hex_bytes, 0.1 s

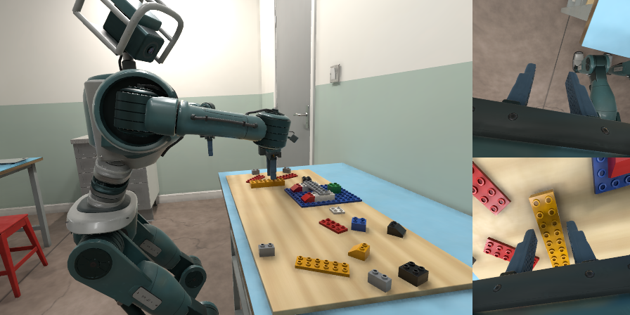R 119 270 952, 0 100 0, 10 0 -99, 42. L -136 236 1267, 0 100 0, 14 0 -99, 43. Base. Camera 325, -1 21 98, 100 5 0

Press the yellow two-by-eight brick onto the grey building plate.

8008008008008008009E88008008008008008009CF800800800
